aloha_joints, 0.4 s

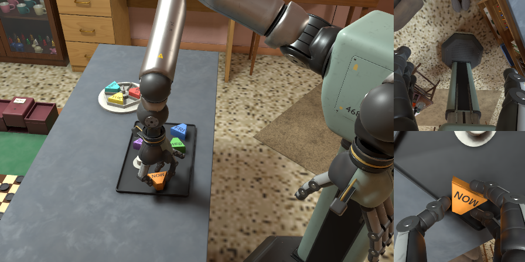R joints -44 124 14 116 -48 7 -45, 427 -412 40, 1 0 -100, -100 -2 -1, 107, tips 0 -22 145, 23 23 147, 0 103 128, -23 23 147. L joints 133 24 -99 117 -79 39 -86, 406 63 315, 0 0 -100, 0 -100 0, 126, tips 0 76 145, 23 -74 147, 0 -74 147, -23 -74 147. Torso joints 755. Base. Camera 852 140 836, -54 -51 -67, -71 70 4
[2.326, 0.412, -1.736, 2.046, -1.374, 0.678, -1.497, 1.00, 0.000, 0.076, 0.145, 0.023, -0.074, 0.147, 0.000, -0.074, 0.147, -0.023, -0.074, 0.147, -0.770, 2.158, 0.243, 2.030, -0.845, 0.117, -0.789, 0.85, 0.000, -0.022, 0.145, 0.023, 0.023, 0.147, 0.000, 0.103, 0.128, -0.023, 0.023, 0.147, 0.755, 0.000, 0.000, 0.000]

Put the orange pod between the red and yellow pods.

[2.326, 0.412, -1.736, 2.046, -1.374, 0.678, -1.497, 1.00, 0.000, 0.076, 0.145, 0.023, -0.074, 0.147, 0.000, -0.074, 0.147, -0.023, -0.074, 0.147, -0.769, 2.157, 0.243, 2.030, -0.845, 0.117, -0.789, 0.71, 0.000, -0.014, 0.143, 0.023, 0.014, 0.146, 0.000, 0.103, 0.128, -0.023, 0.013, 0.146, 0.755, 0.000, 0.000, 0.000]
